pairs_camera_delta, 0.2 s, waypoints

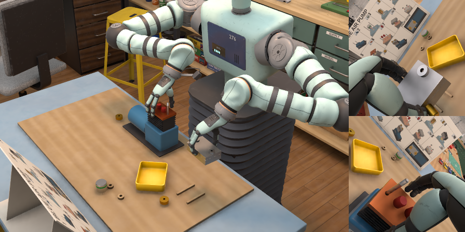R -42 -22 1496, -1 83 55, -78 34 -52, 71, tips 12 -3 105, 18 81 105, 3 81 105. L 87 91 1296, -1 83 56, 91 -22 34, 52, tips 12 -7 105, 17 -73 105, 3 -71 105. Base. Camera 1767, 1 -83 -55

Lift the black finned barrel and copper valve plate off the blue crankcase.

R: position x=+0 y=+0 z=+0 grip=-1 thumb thumb_x=+0 thumb_y=+0 thumb_z=+0 index index_x=+0 index_y=+0 index_z=+0 middle middle_x=+0 middle_y=+0 middle_z=+0 | L: position x=+14 y=+20 z=+18 rotation rx=+0.0 ry=+0.1 rz=-0.2 grip=-14 thumb thumb_x=+3 thumb_y=-38 thumb_z=-9 index index_x=+1 index_y=+24 index_z=-3 middle middle_x=+0 middle_y=+14 middle_z=-3 | base forward=+0 left=+0 turn_left=+0.0
